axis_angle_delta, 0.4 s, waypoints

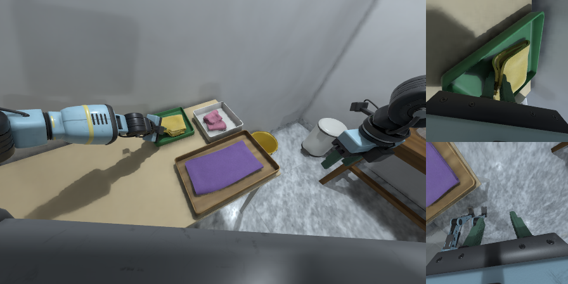R 399 -340 202, 0 0 -100, 19 -98 0, 55. L 653 280 30, 60 -12 -79, 77 -15 62, 12. Base. Head 3 52. Camera 174 4 557, 62 3 -78, 5 -100 0

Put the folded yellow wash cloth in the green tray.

right position: 0.1 -0.1 -0.1; rotation: -0.15 0.51 -0.84 0.3
left position: 0.2 0.0 0.0; rotation: 0.38 0.75 0.54 0.5; gripper: 3.4
base: 0.0 0.0 0.0
